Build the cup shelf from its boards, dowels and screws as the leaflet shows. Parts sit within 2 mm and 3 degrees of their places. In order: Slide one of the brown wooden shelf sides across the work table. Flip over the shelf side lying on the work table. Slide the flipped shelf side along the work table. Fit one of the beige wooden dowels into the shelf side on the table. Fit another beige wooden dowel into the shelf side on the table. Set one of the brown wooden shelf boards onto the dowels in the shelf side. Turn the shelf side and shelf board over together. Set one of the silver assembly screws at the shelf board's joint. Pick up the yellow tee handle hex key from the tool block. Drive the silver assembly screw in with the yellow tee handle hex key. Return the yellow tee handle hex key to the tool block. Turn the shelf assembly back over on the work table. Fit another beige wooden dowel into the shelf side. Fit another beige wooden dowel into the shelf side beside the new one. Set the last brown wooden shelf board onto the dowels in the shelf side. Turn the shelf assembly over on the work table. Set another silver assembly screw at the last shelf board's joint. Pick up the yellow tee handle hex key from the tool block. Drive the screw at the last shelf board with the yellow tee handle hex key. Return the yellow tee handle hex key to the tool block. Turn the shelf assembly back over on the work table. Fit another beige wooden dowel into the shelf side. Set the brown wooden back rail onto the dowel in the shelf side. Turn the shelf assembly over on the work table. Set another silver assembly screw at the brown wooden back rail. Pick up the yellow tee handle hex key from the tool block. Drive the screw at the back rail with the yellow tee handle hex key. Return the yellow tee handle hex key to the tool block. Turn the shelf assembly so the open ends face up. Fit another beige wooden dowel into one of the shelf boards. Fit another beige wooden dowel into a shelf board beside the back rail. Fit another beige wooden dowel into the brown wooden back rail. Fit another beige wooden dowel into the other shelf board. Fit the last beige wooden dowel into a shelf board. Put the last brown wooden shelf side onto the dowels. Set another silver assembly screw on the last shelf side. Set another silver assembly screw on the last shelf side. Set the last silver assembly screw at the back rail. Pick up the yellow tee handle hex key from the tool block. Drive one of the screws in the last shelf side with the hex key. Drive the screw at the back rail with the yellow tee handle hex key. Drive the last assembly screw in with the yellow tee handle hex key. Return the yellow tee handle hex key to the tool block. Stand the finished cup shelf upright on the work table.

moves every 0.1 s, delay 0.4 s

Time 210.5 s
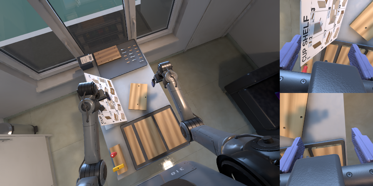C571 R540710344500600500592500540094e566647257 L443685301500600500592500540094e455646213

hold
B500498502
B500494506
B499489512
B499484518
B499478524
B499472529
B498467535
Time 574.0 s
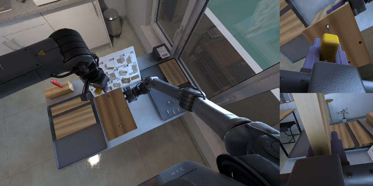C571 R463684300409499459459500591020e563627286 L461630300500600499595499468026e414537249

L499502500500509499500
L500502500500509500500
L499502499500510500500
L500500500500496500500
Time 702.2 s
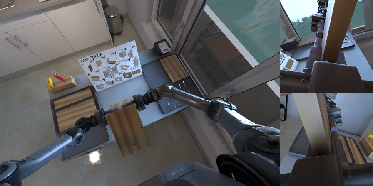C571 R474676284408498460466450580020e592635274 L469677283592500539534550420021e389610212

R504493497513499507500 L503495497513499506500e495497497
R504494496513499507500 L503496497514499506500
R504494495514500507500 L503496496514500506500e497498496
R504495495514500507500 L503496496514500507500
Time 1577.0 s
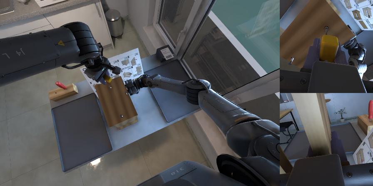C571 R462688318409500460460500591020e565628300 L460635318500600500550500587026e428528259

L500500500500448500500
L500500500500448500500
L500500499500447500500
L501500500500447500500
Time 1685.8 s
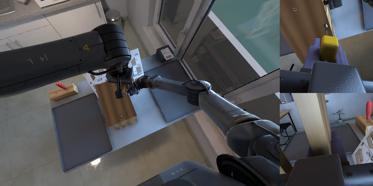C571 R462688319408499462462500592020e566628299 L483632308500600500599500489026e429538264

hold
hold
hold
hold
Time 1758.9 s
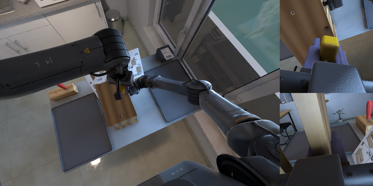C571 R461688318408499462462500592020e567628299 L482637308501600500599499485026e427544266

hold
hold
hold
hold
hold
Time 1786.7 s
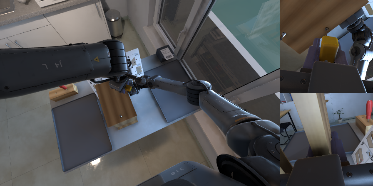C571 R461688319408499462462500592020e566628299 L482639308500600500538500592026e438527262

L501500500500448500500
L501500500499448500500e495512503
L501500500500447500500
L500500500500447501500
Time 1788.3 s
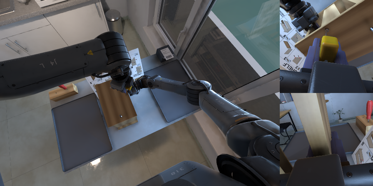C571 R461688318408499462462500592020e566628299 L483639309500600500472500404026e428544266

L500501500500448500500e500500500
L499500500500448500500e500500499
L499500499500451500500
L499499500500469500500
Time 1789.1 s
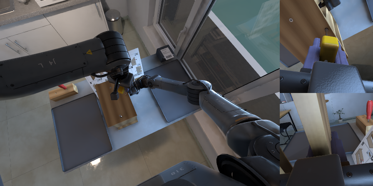C571 R461688318408499462462500592020e567628299 L483638309500600500597500476026e427545266

hold
hold
hold
hold
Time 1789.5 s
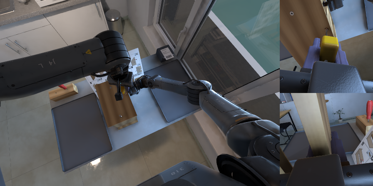C571 R462688318408499462462500592020e567628299 L482639309500600500599500485026e427546266

hold
hold
hold
L500500499500498500500
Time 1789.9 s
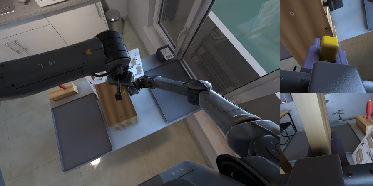C571 R462688318408499462462500592020e567628299 L482638309500600500599500485026e427546266

L500500499500496500500
L500502499
L500503500
L500503500
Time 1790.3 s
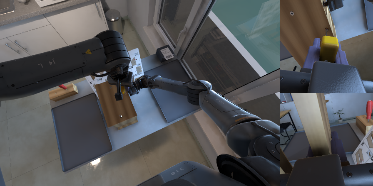C571 R462688318408499462462500592020e567628299 L482638309500600500599500485026e427546266

L500502500
L500503499
L501503499
hold
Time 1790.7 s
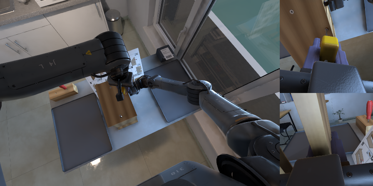C571 R462688318408499462462500592020e567628299 L483639308500600500599500488026e427547266

hold
L500504499
L500505499499503499500e501499500
L500506499499521500500
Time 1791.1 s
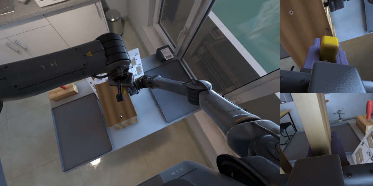C571 R462688318408499462462500592020e567628299 L483640308500600501599500488026e427547266

L500506499500541500500
L500506499500550500500
L500506499500551500500e507488499
L501506499500540500500
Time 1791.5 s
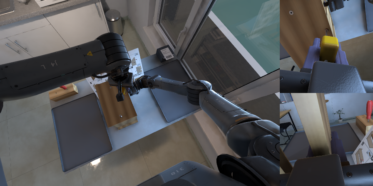C571 R462688318408499462462500592020e567628299 L482640308500600500599500487026e427547266

L501506499501527500500
L500506499501522500500
L500506499501521500500
L500506499501521500500
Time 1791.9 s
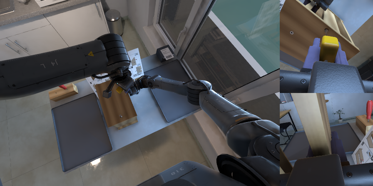C571 R462688318408499462462500592020e567628299 L483640309501600499572499430026e429542266

L501506499500521500500
L501506499500520500500
L501506499501520500500e505494500
L501506499501521500500
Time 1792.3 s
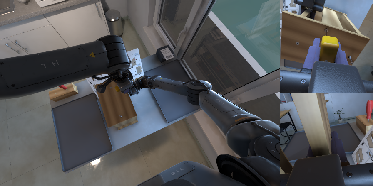C571 R462688318408500462462500592020e567628299 L483640308501600499547499412026e430540265

L501506499501521500500
L501506499500521500500
L501506499500523500500
L501506499501535500500
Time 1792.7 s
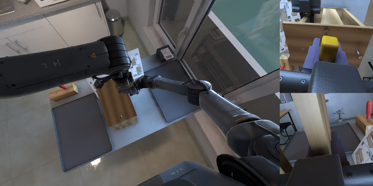C571 R462688318408500462462500592020e566628299 L483640308501600499523499403026e432538265

L500506499501548499500e508489497
L500506499500553499500
L501506499501554500500
L501506499501554500500e514488497
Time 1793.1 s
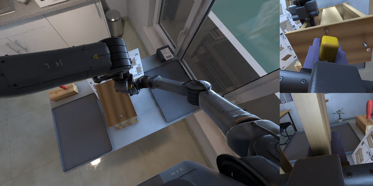C571 R462688318408500462462500592020e566628299 L483641308500600499496499400026e434536265

L501506499501555500500
L501506499501555499500e508493499
L501506499501554499500e504497500
L501506499501554499500e501502501
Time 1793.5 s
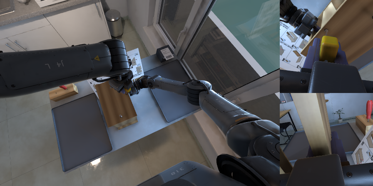C571 R462688319408500462462500592020e567628299 L483641308500600499432499427026e437530263

L501506499501555500500e501502501
L501506499500555499500e501502501
L501506499500554499500e500503502
L501506499500554499500e499503502
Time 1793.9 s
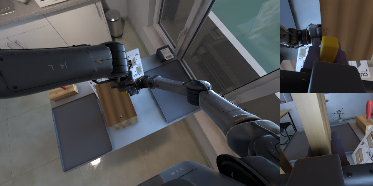C571 R462688319408500462462500592020e566628299 L483641308500600499400500494026e441526262

L501506499500555499500e499504502
L501506499500555499500e498504502
L501506499500554499500e501501501
L501506499500554499500e500502501
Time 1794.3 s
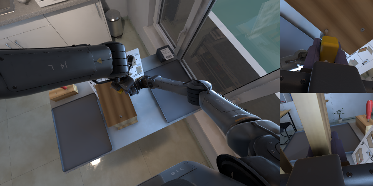C571 R462688318408500462462500592020e567628299 L483641308499600499424500565026e441526262

L501506499500555499500e501502501
L501506499500555499500e501502501
L501506499500551500500
L501506499500533500500
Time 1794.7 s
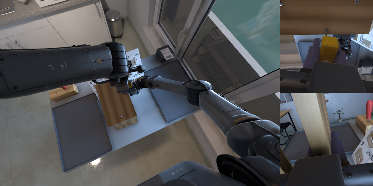C571 R462688319407500462462500593020e566628299 L482641308499600500491500600026e441526262

hold
L500506498500506500500
hold
hold
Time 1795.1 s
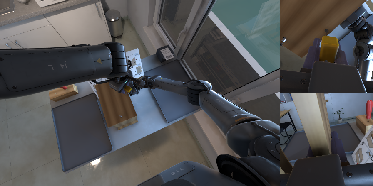C571 R462688319407500462462500593020e567628299 L482641308500600500561500579026e442525262

L501503499500502500500
L501500499500499500500
L501497499
L501494499500496499500
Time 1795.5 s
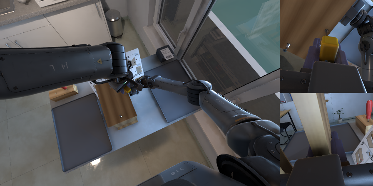C571 R462688319407500462462500593020e567628299 L482641308500600500568500573026e443525261

L500495499500477499500
L500498500500458500500
L500500500499449500500
L500500500500448500500
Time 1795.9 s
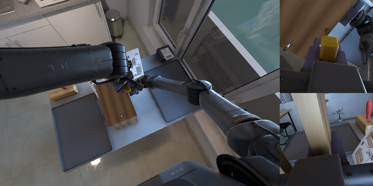C571 R462688319407500462462500593020e567628299 L482640308499600501567500574026e443524261

L499500500500448500500
L500501500500447500500
L500501500500447501500
L500500500500448501500
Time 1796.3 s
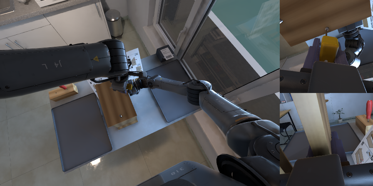C571 R462688319407500462462500593020e567628299 L483639308500600500509500600026e438528262

L501500500500448500500
L501501500500447500500e493512503
L500500500500447500500
L501500500500447500500
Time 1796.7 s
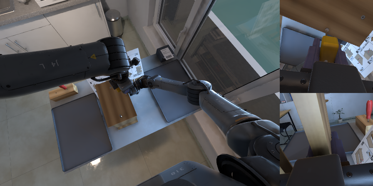C571 R462688319407500462462500593020e567628299 L483639308500600500434500575026e433535264

L501500500500448500500
L500500501500448500500e498509502
L500500501499447500500e501501500
L500500501500447500500e502500500
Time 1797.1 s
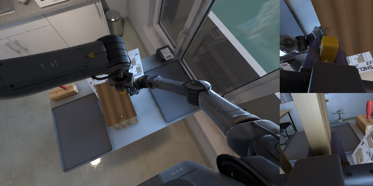C571 R462688319408499462462500592020e566628299 L483640308500600500400500503026e429541265

L500499500500448501500e501498500
L500499500500448500500e500500501
L500500500500447500500e500499500
L500501500500447500500e500500500
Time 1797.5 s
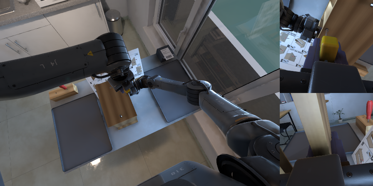C571 R461688318408499462462500592020e566628299 L483639308500600500429500430026e428545266

L500500500500448500500e501498500
L499499501499447500500e500500500
L500499501500447500500e500499499
L500500500500448500500e498503500
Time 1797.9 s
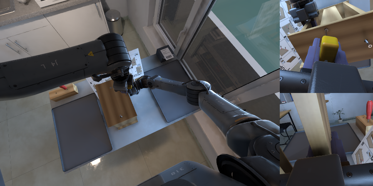C571 R461688318408499462462500592020e566628299 L483640308500600500502500400026e428545266

L500500499500448500500e499500500
L499500500500451500500e499500500
L500500500500470500500
L500500500500490500500
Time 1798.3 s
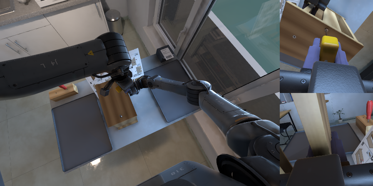C571 R461688318408499462462500592020e566628299 L483639309500600500574500433026e428544266

L500500500500498500500
hold
hold
hold
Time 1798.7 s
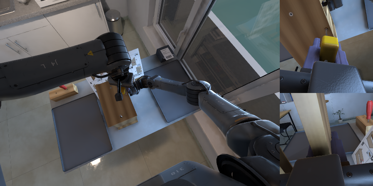C571 R462688318408499462462500592020e566628299 L483640308500600500599500483026e428546266

hold
hold
hold
hold
hold
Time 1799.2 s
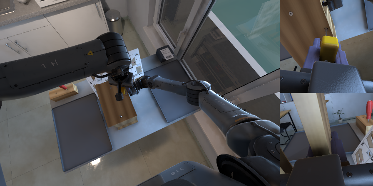C571 R462688319408499462462500592020e566628299 L483640308500600500599500484026e428546266

hold
hold
hold
hold
hold
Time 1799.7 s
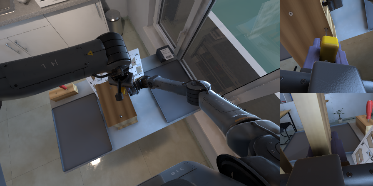C571 R462688319408499462462500592020e566628299 L483640308500600500599500484026e428546266

hold
hold
hold
hold
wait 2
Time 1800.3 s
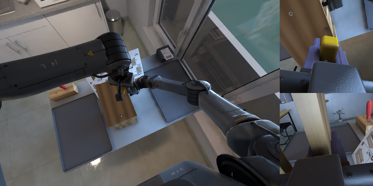C571 R462688319408499462462500592020e566628299 L483640308500600500599500484026e428546266

hold
hold
hold
hold
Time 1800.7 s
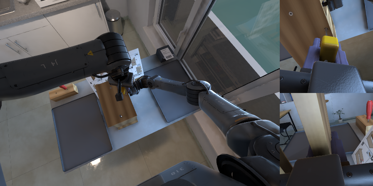C571 R462688319408499462462500592020e566628299 L483640308500600500599500484026e428546266

hold
hold
hold
hold
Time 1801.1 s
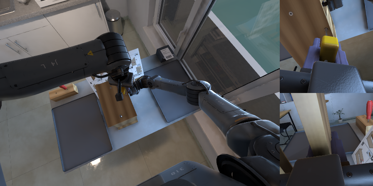C571 R462688319408499462462500592020e566629299 L483640308500600500599500484026e428546266

hold
hold
hold
L499500500
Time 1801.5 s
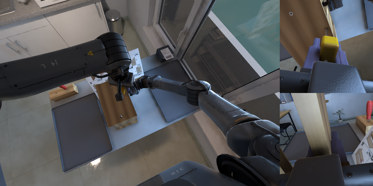C571 R462688318408499462462500592020e566628299 L483640308500600500599500484026e428546266

L498501500
L498502500500501500500
L499503500
L500503500
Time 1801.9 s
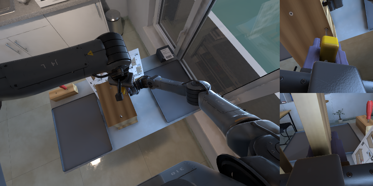C571 R461688318408499462462500592020e566628299 L483640308500600500599500484026e428546266

L500503500
L500504500
L499503499
hold
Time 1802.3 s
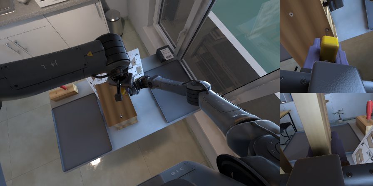C571 R462688318408499462462500592020e566628299 L482641308500600500599500483026e427546266

hold
L499504499
L499505499500503501500
L499505499500521501500
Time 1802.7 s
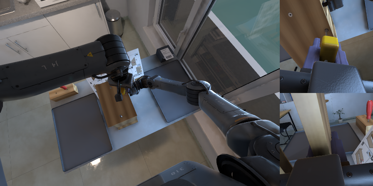C571 R462688318408499462462500592020e566628299 L482641308501600500599499483026e427547266

L499505499500540501500e507490499
L500505499500550501500
L500505499500551501500
L500505499500540501500e508490500
L499505499501527501500
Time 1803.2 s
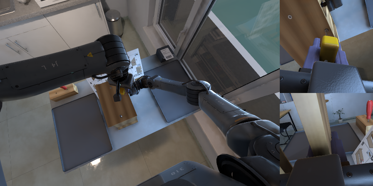C571 R462688318408499462462500592020e566628299 L482641308501600500596499472026e427546266

L499505499501522501500
L499505499500521501500
L499505499500521501500
L499505499501521501500
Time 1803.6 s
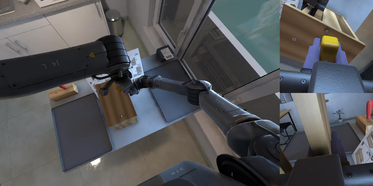C571 R462688318408499462462500592020e566628299 L483641309501600499560499420026e430541266

L500505499501521501500
L500505499501521501500e507494500
L499505499501520501500
L499505499501521501500
